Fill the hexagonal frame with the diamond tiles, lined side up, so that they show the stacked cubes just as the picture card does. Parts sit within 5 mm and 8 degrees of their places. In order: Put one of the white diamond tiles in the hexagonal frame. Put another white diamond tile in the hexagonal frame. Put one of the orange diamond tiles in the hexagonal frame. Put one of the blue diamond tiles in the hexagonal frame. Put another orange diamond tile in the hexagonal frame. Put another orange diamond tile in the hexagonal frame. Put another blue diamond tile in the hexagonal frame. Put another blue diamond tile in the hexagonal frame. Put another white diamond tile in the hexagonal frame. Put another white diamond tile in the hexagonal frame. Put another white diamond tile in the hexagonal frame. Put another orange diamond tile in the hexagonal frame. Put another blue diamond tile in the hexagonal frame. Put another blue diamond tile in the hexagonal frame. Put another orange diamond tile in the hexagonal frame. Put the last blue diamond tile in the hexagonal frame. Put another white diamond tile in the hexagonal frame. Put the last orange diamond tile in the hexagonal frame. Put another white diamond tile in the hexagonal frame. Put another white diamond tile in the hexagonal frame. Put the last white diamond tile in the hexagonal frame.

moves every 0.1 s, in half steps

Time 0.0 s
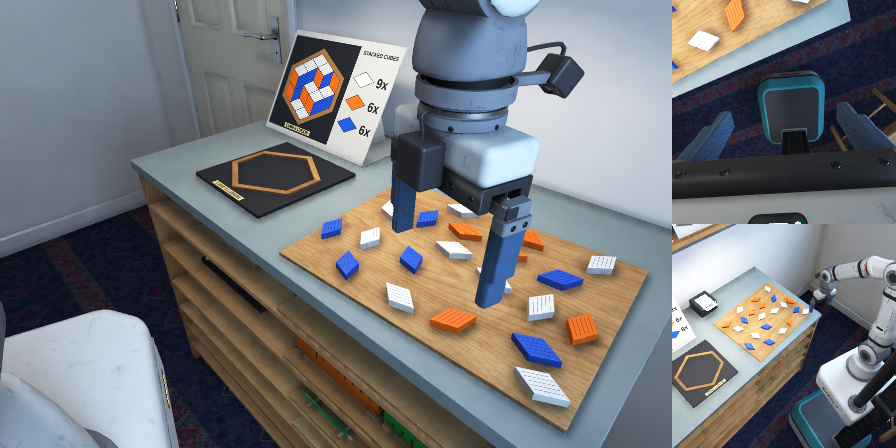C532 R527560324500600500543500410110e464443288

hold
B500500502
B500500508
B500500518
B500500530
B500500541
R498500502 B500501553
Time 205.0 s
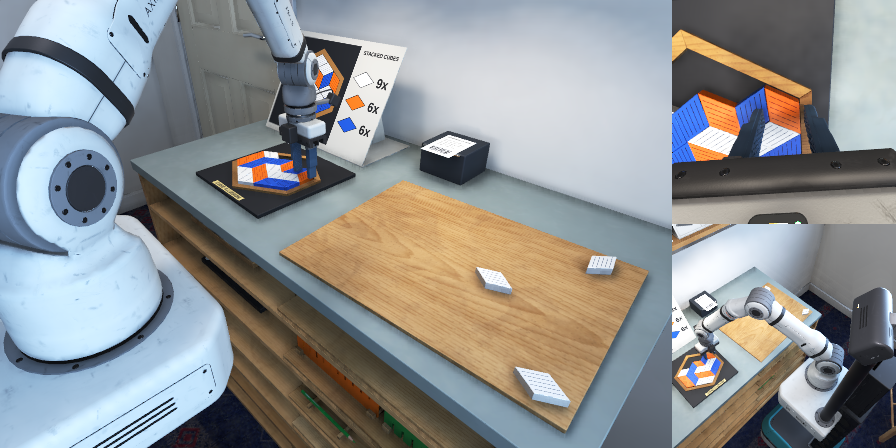C532 R485608470500600500565500424041e464483410

R510462490500498500500
R527464472500492500500
R544474449498488500500
R561486433500484500500
R568494426500482500500
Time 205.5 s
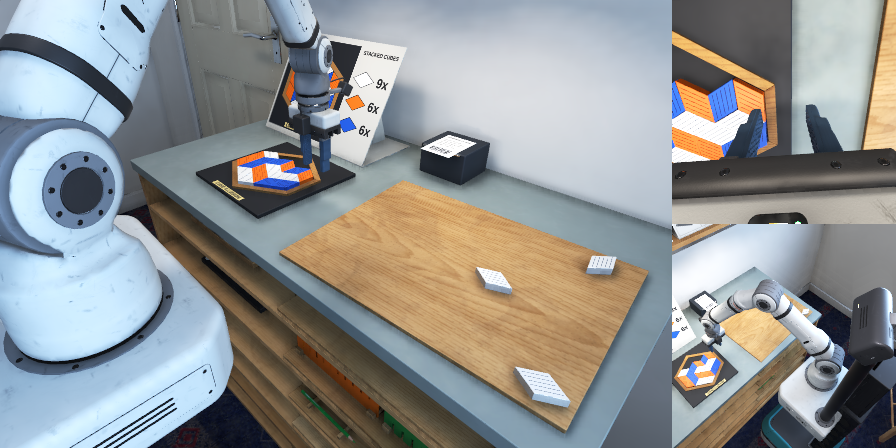C532 R492601462500600500570500429045e468475402

R571498421500478500500
R571498421500476500500
R570498419500476500500
R569498420498474498500
R569500420498472498500
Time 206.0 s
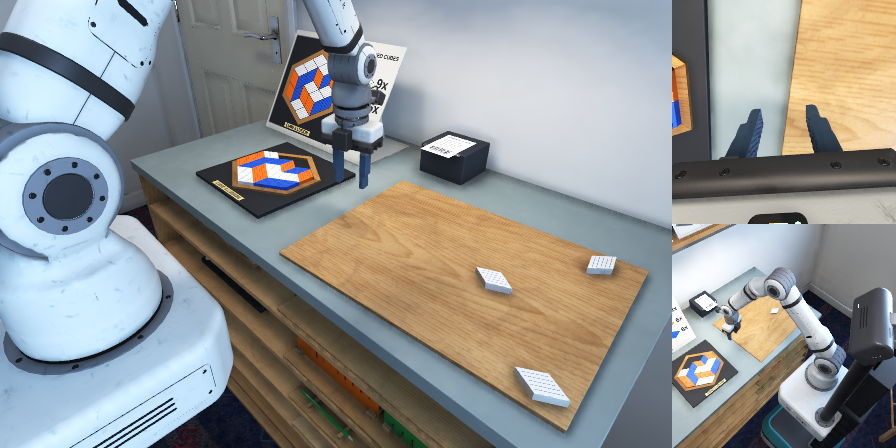C532 R513600438500600500585500447045e478470390

R570500419500472500500
R572500419500472500500
R572502419500472498500
R572502419498472498500
R572500419498472500500
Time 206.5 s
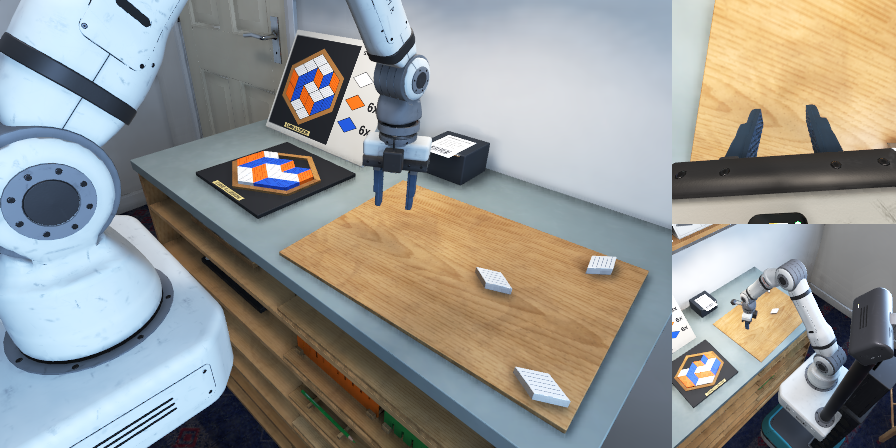C532 R532600416500600500596500472045e489469379

R573500421500472500500
R573500421500474498500
R573498421500474498500
R571498421500476500500
R565502424500480500500
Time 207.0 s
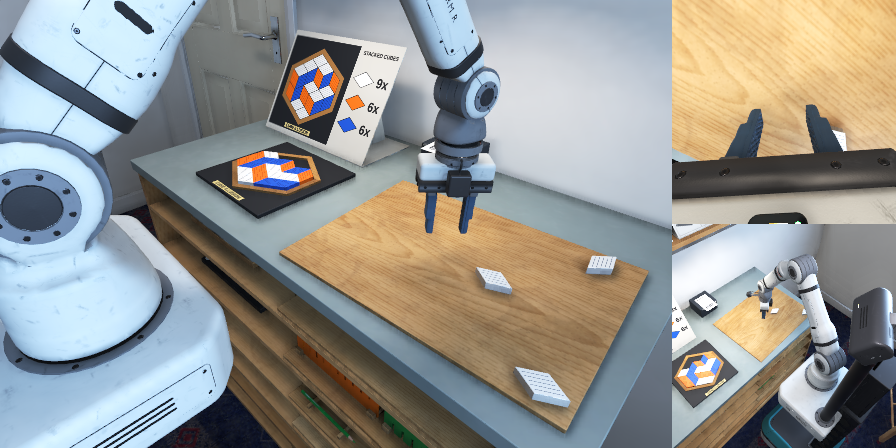C532 R549600397500600501600500494045e499470366

R560504430498482498500
R554510439498484498500
R546516449500488498500
R533528462500492500500
R520536477
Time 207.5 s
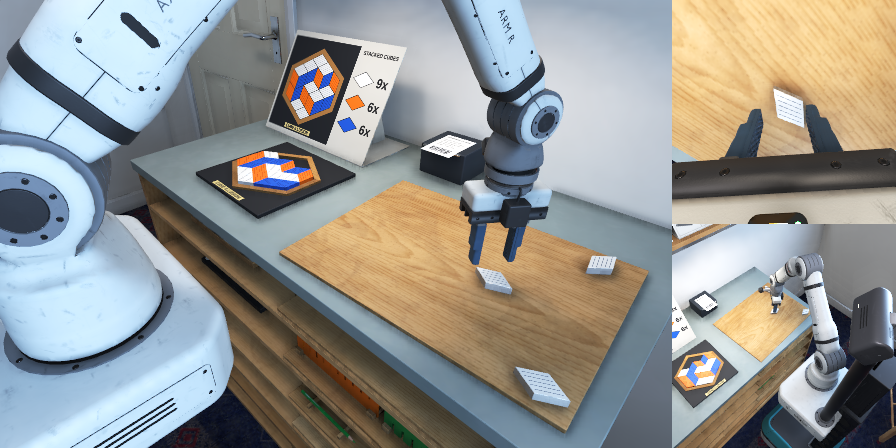C532 R564604379500600500600500509045e508475359

R510536490
R505530497500500498500
R502520500
R500514500
hold
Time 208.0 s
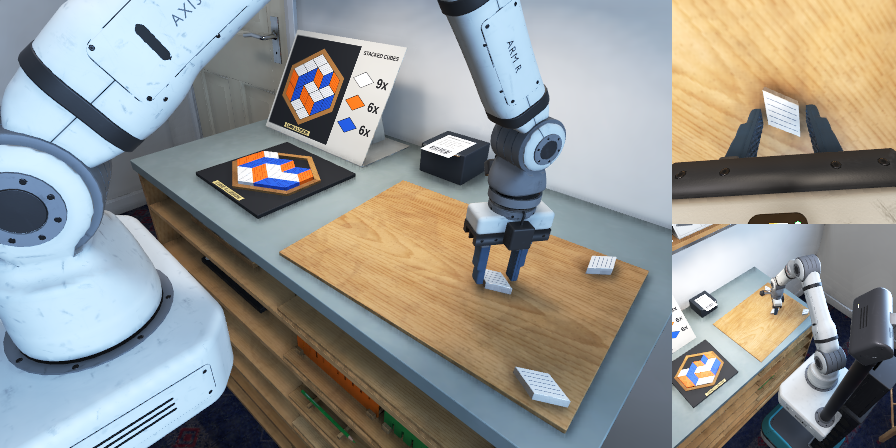C532 R566612378500600500600500509045e512480359

hold
hold
hold
R500500500500500500497
hold
hold
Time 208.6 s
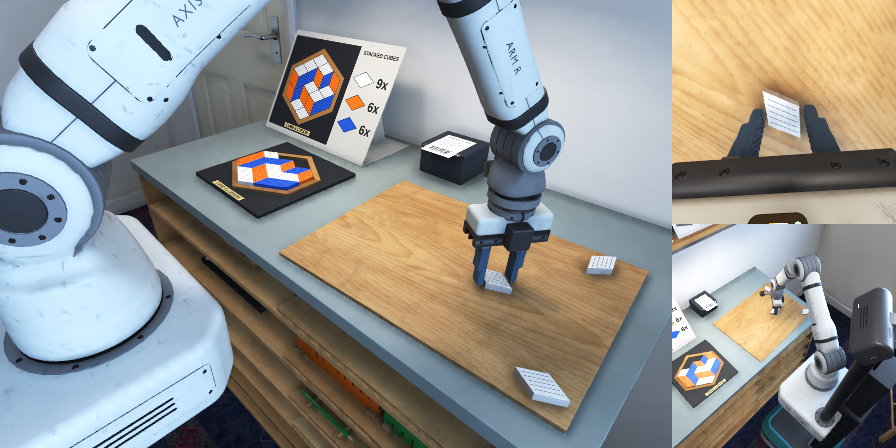C532 R566612378500600500600500509042e512480359

R500500500500500500497
hold
R498498500500500500497
hold
R500500500500500500497
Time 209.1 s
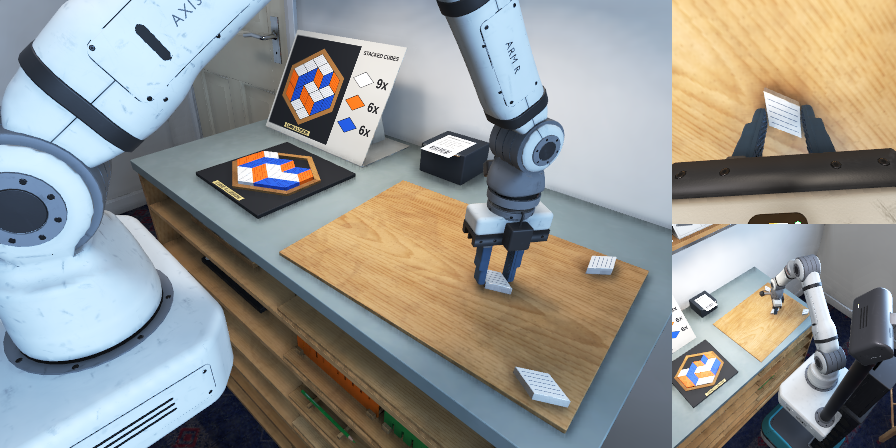C532 R566612378500600500600500509036e512480359

hold
R500500500500500500497
hold
R500500500500500500497
hold
R500500500500500500497
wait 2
R500494500
R500486500
R498472500
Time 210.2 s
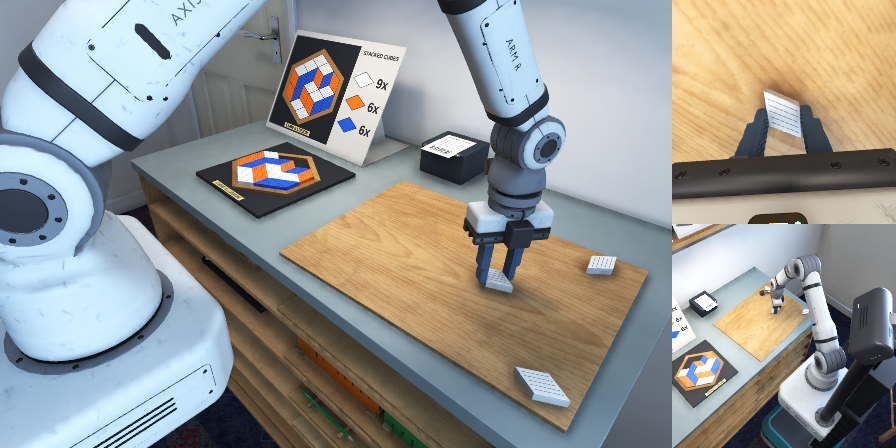C532 R566610378500600500600500509033e511479359

R495460505
R482456520
R467458538500498500500
R453470557
R442482572
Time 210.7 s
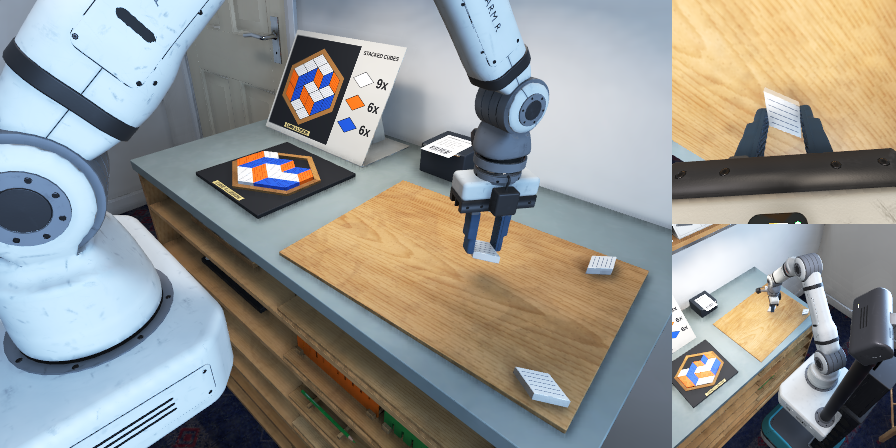C532 R560600386501600500599499510033e503472362

R437492579
R433496580500498500500
R433498580
R433500580500498502500
R436500581500498502500
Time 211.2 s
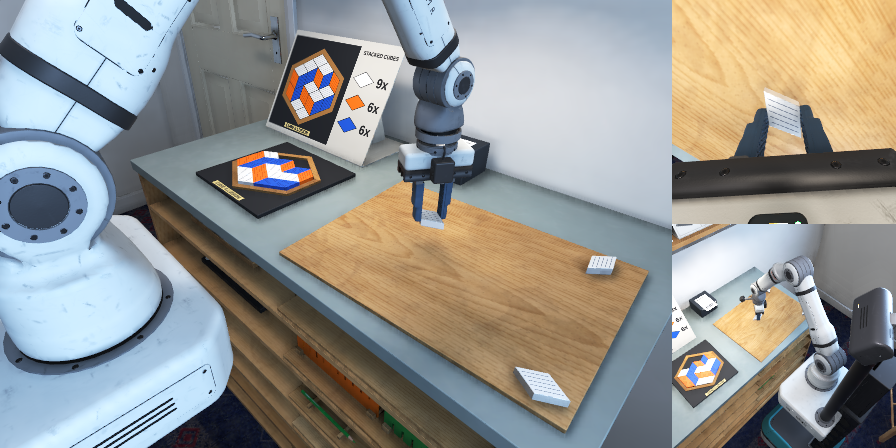C532 R542599408501600500599499511033e494469374

R436500581
R433498580502498500500
R433498580
R433498580500498502500
R433500580500496502500
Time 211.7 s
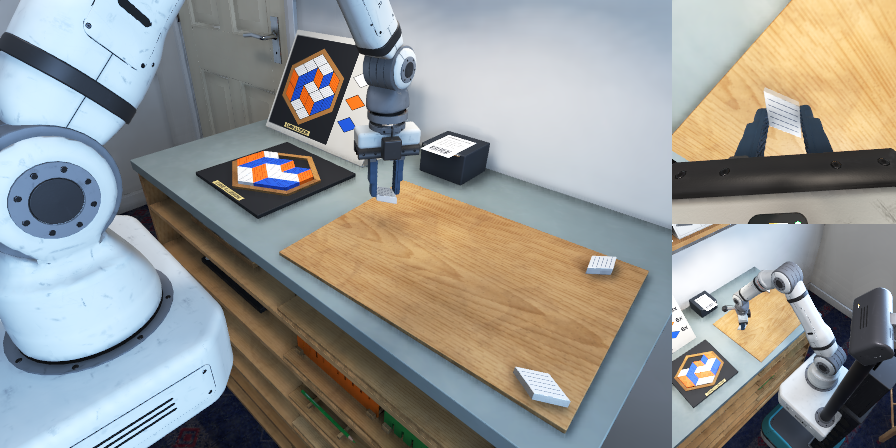C532 R527599428501600500599499513033e484470385

R433500580
R435500580
R436500581500498500500
R434502584
R434500584
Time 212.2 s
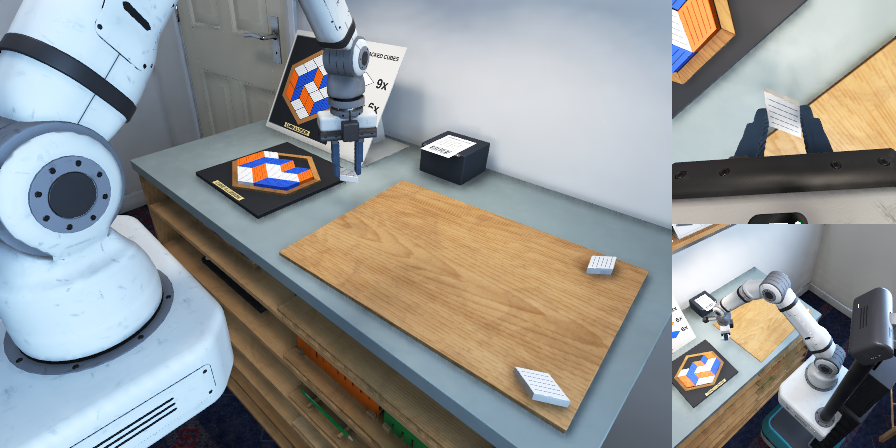C532 R508599452501600499599499515033e474474397

R434500582502498502500
R434500582
R433502580500498500500
R435500580500498500500
R437498577
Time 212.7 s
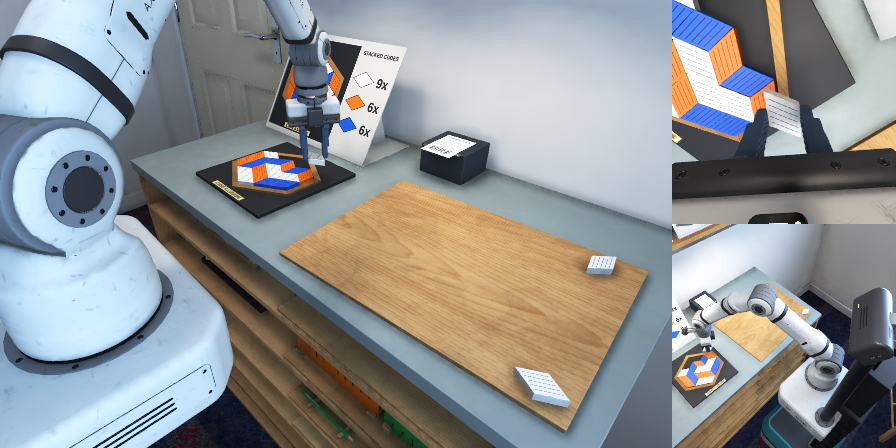C532 R492600472501600499599499516033e465481408

R440498572502498500500
R445500567
R452504560500498502500
R458508552
R465512545
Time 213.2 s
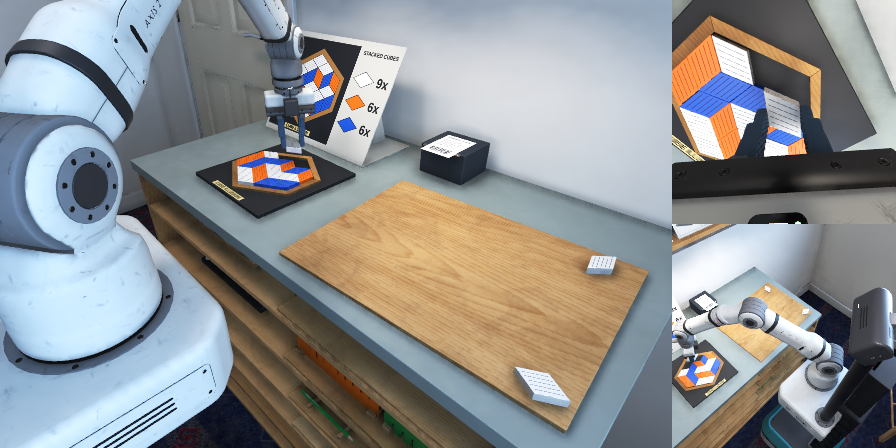C532 R477600492500600500598500518033e458491417

R469516535
R478520523
R487520515
R495518507
R500512502
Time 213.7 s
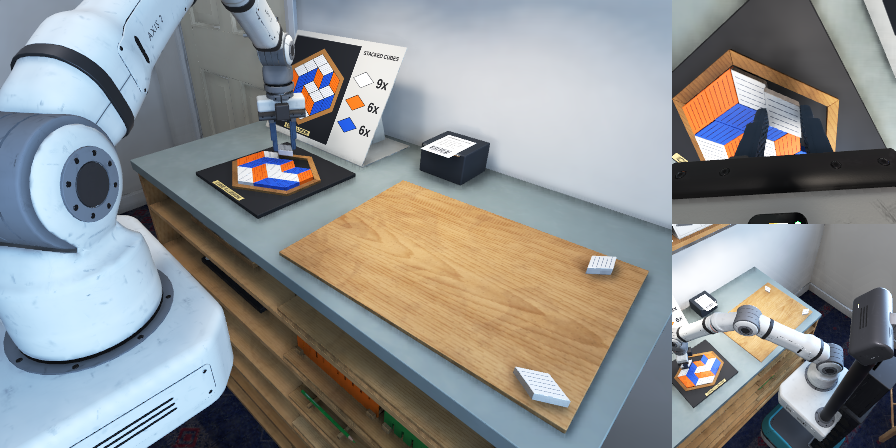C532 R471605498500600500598500518033e455497421

hold
hold
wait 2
R500500500
R498502500500498500500
R498506500
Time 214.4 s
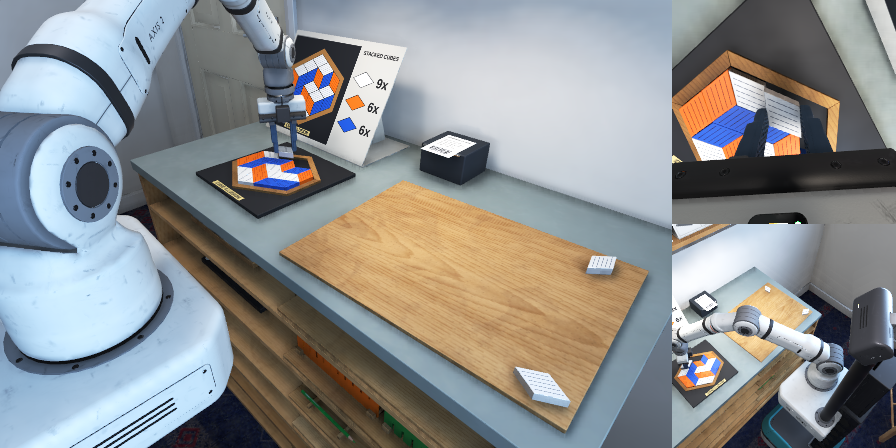C532 R471606498500600500598500518033e455498421

R500510500
R502510500
R502510500
R500508500
R498506498
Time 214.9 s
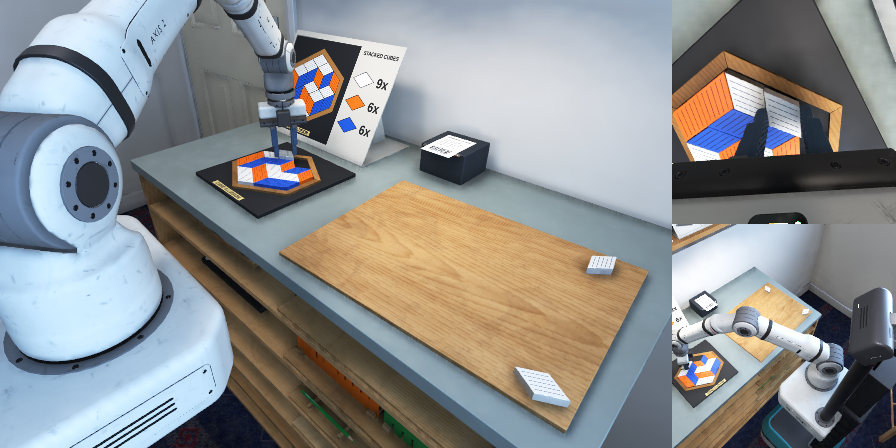C532 R472609498500600500598500519033e456500422

R498504498
hold
hold
hold
R500500498500500500508
hold
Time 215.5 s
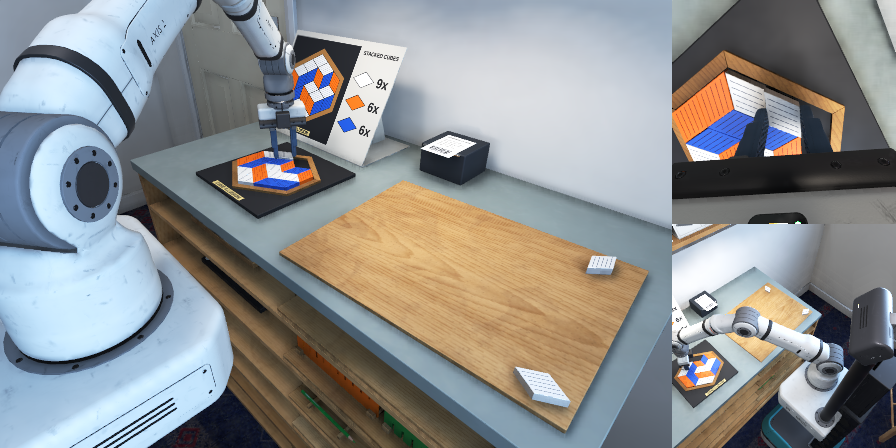C532 R471609498500600500598500519033e455500422

hold
hold
hold
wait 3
R500492500
R502484500500500500504
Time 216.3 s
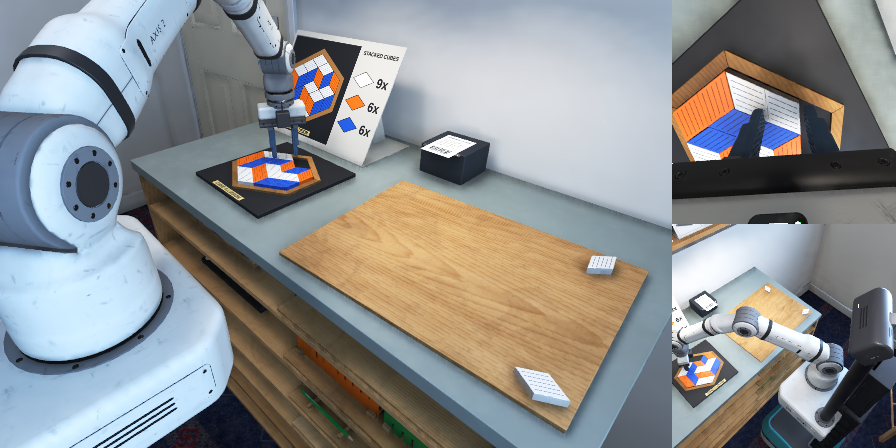C532 R471608498500600500598500519041e455499422

R503472497
R510462492500502500500
R532464477500504500500
R553474460500506500500
R570486446500510500500
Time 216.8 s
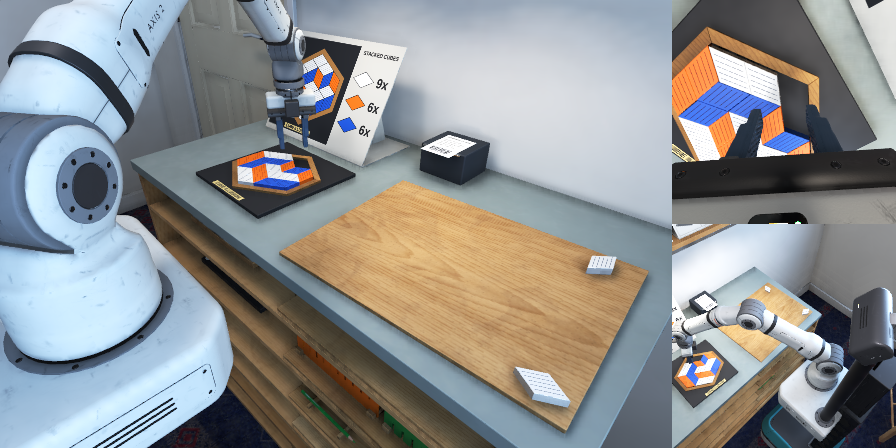C532 R480601491500600500599500515045e459492417

R579492438500512500500
R584498435500512498500
R584500437500512498500
R584500437500512500500
R586500436498514500500
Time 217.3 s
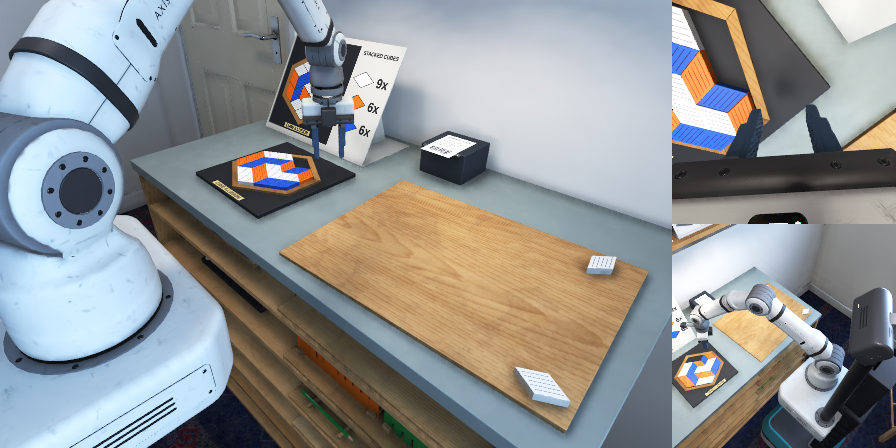C532 R502600474500600500600500504045e470485409

R586500436498516500500
R584500435500516500500
R586498434500516498500
R586498432500516498500
R584498435500516500500
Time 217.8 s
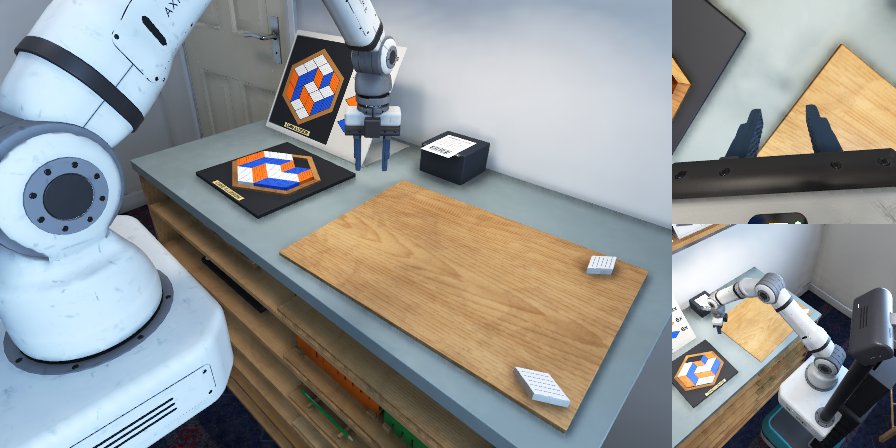C532 R525600456500600500599500489045e482482399

R584500435500516500500
R586500434500516500500
R586500434498516500500
R586500432498518498500
R586500432500518498500
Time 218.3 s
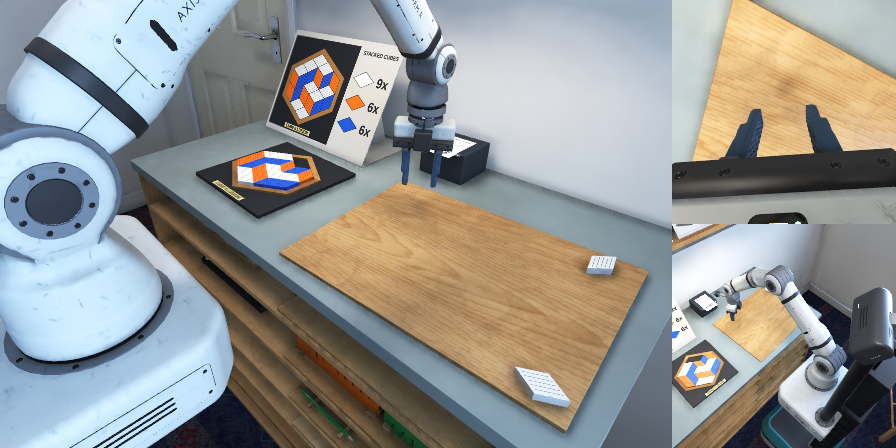C532 R545600439500600500597500475045e495482390

R586498434500516500500
R586498434500516500500
R586500434500516498500
R584500435500516498500
R586500434500516500500
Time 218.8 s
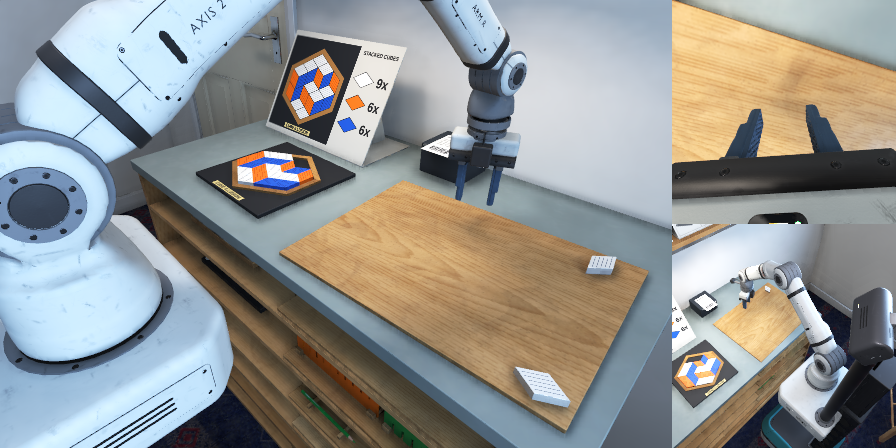C532 R571600419500600500591500459045e506486380

R586500436500516500500
R586500434500516500500
R584500435500514498500
R584500435500514498500
R583500437500512500500
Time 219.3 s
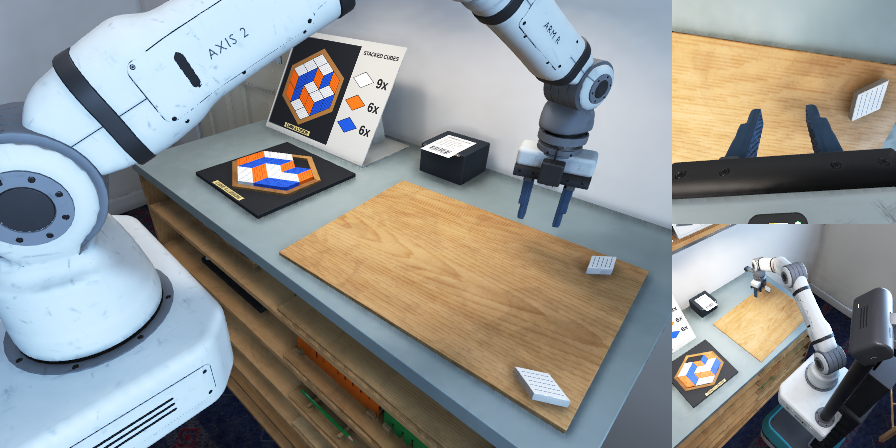C532 R593600402500600500585500447045e518495370

R579502440500510500500
R574504445500510498500
R565510451498508498500
R556516457498508500500
R540528469
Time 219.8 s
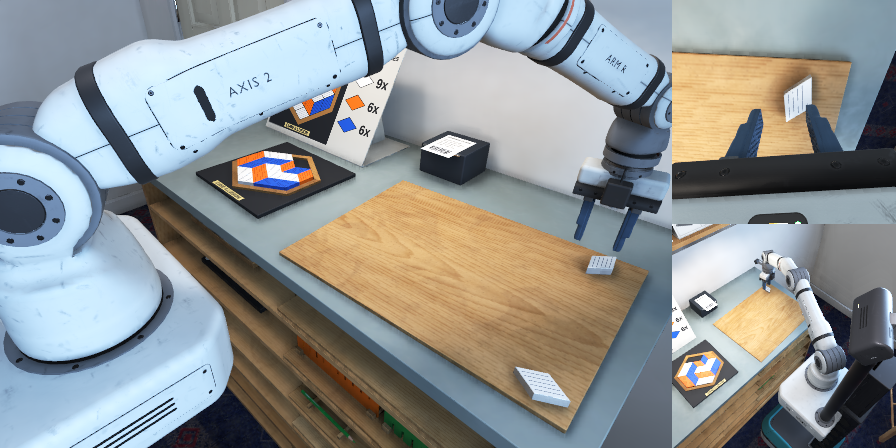C532 R611603388499600499580500440045e528510362

R524536480
R510536492
R504530499
R502520500502502498500
R500514500
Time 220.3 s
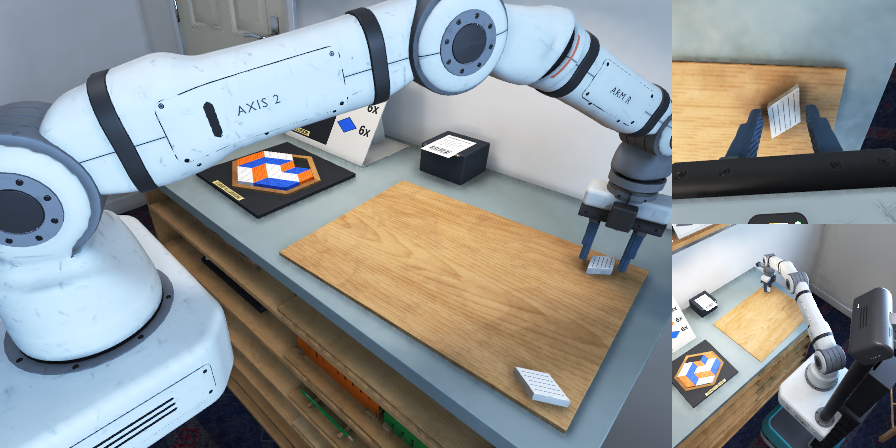C532 R613611386500600500580500439045e530518361

R500506500500500500500
hold
hold
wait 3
R500500500500500500497
hold
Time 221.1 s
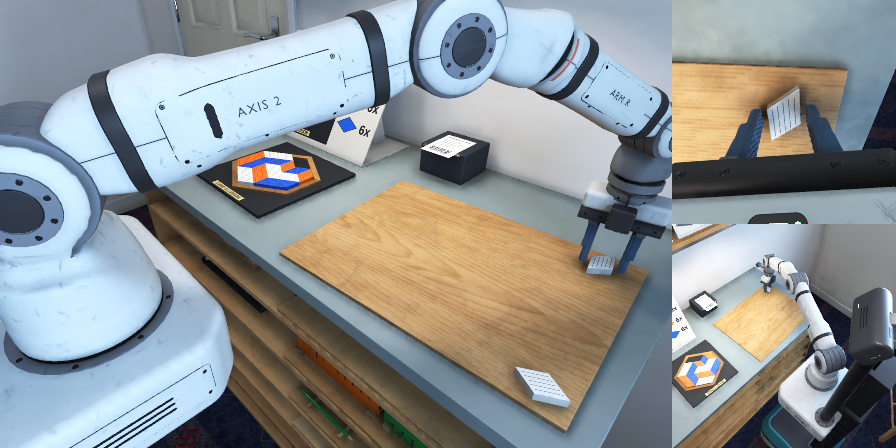C532 R613612386500600500580500440045e531519361

hold
R500498498500500500497
hold
R500500500500500500497
hold
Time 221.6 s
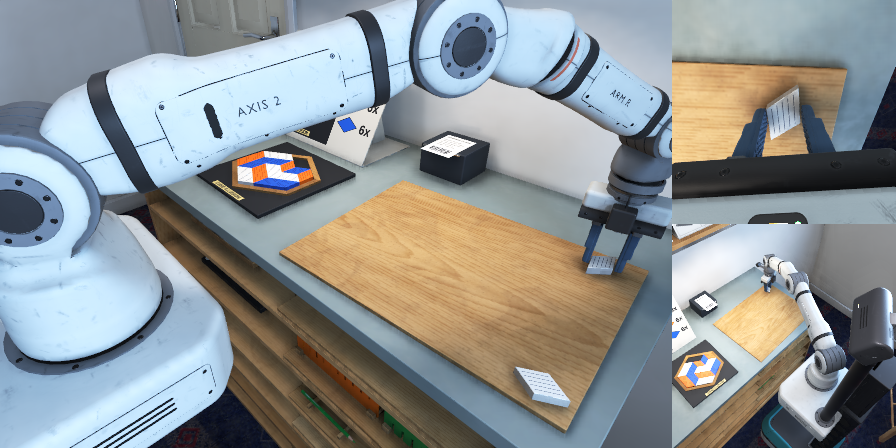C532 R613612386500600500580500440036e531519361

R500500500500500500497
hold
R500498500500500500497
hold
R498500500500500500497
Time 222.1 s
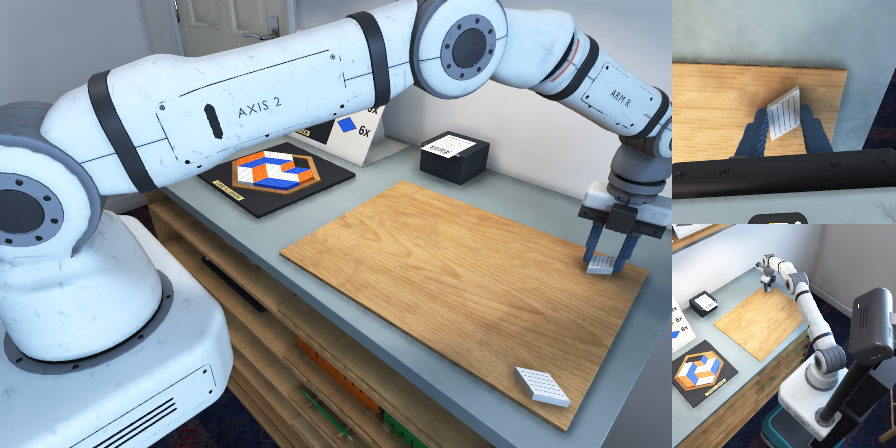C532 R613612386500600500580500440033e531519361

hold
hold
R500498500500500500497
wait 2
R500494498
R500486498
R498472500
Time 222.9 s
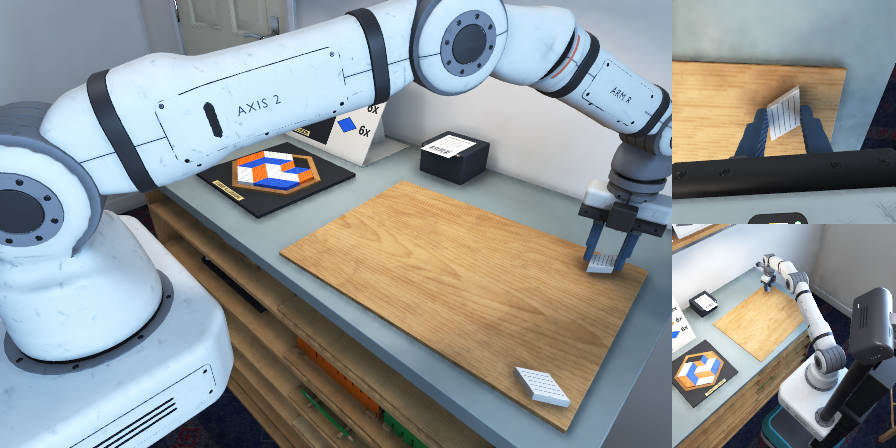C532 R613610386500600500580500440033e530518361

R495460503500502500500
R479454515500506500500
R459456529500510500500
R440468546500514500500
R426482555500516500500
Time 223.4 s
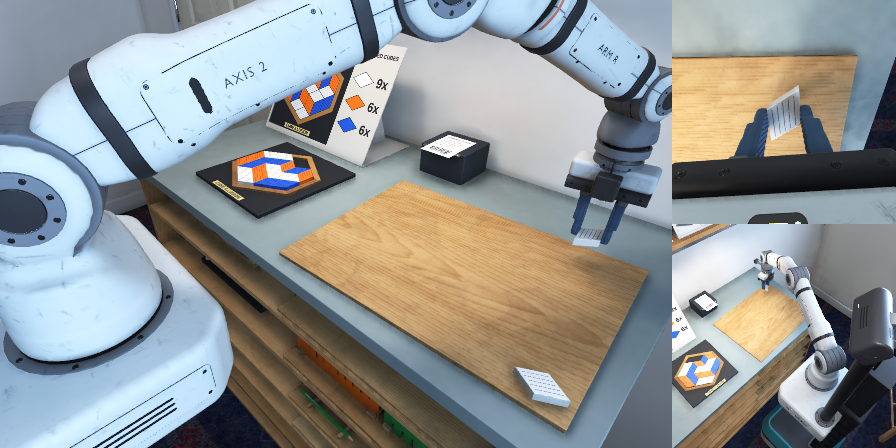C532 R605600392500600500575500434033e525505364

R419492559500518500500
R415496561500520500500
R416498563500522500500
R416498563500522502500
R415500561500524502500
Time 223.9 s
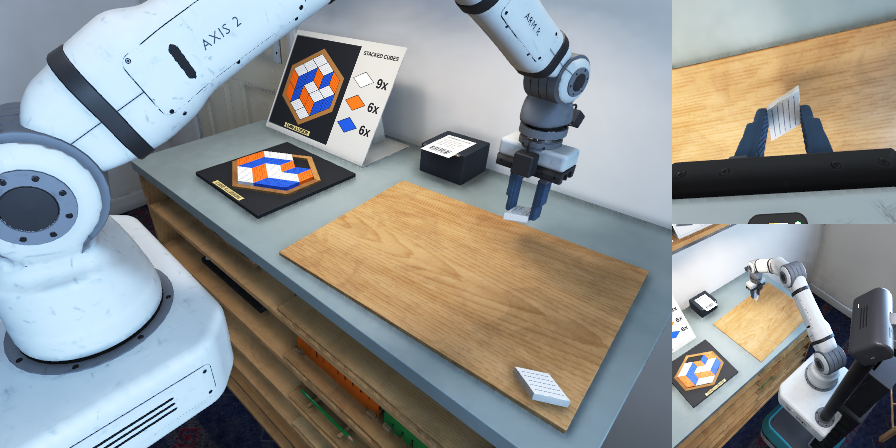C532 R585599408501600500563499422033e514491373

R415502561500524500500
R415500561500524500500
R417498561500526502500
R417498561500526502500
R415500561500526500500
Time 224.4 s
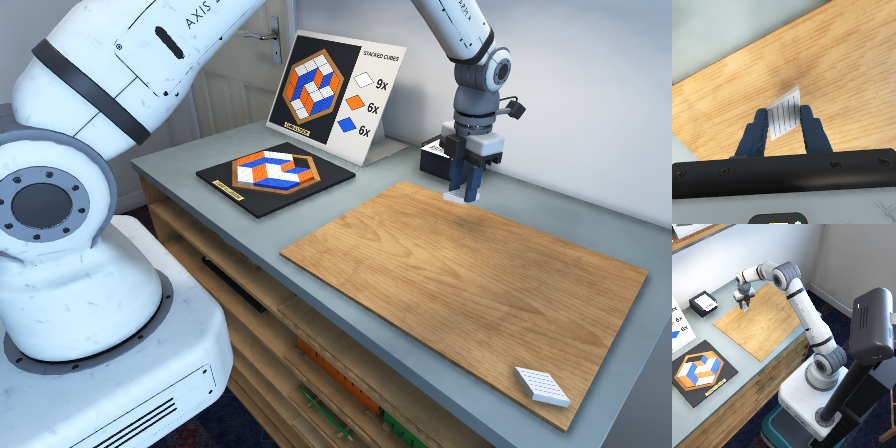C532 R561599426500600499541499409033e502484382

R415500561500526500500
R417498561500528500500
R417498559500528502500
R415500559502526502500
R415500559502526500500
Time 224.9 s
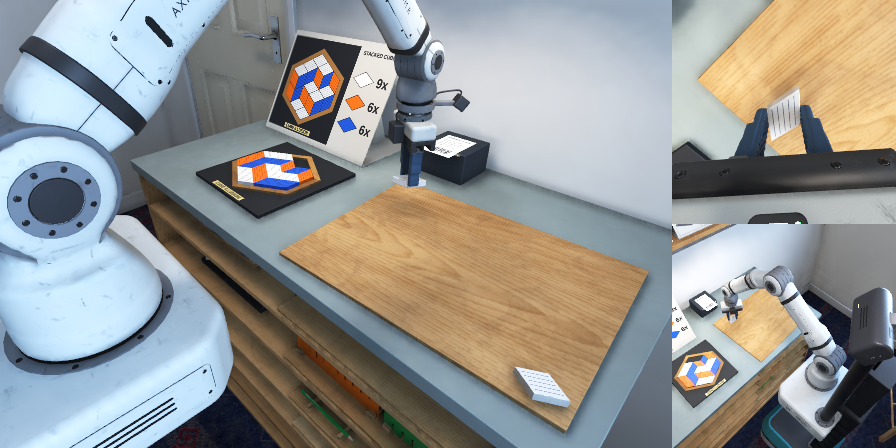C532 R538599443500600499517499401033e491480391

R415498561500526500500
R415498561500526502500
R417500561500524502500
R417500559500524500500
R417500559500524500500
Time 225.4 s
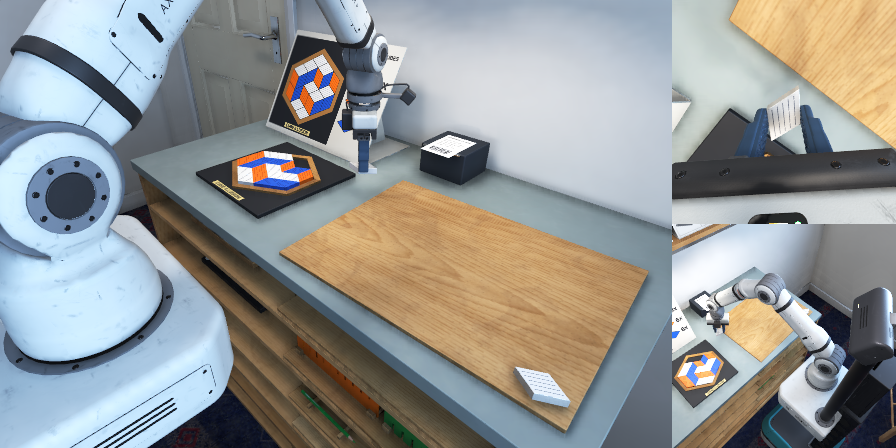C532 R515599460500600499493499400033e479480400

R417500561500522500500
R419500561502520500500
R422502556502518502500
R429500552500516502500
R438504546500514500500
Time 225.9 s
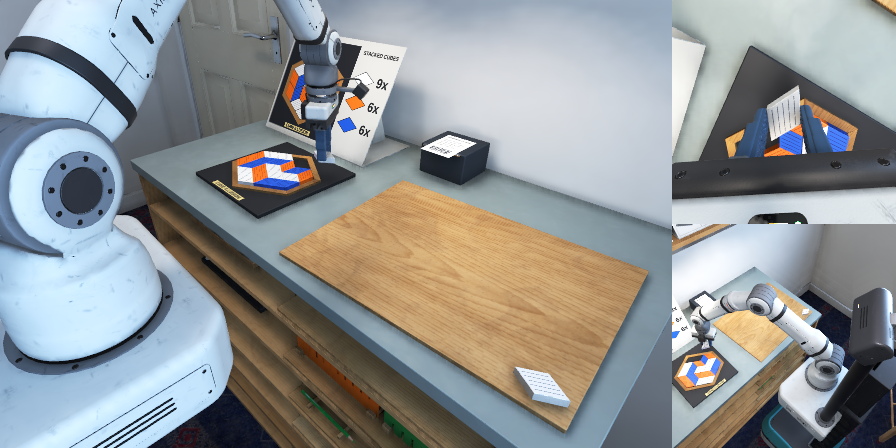C532 R494600476500600499475499403033e468483409

R443508541500512500500
R452512533500508500500
R463514527500506502500
R476518520
R484520512502502500500
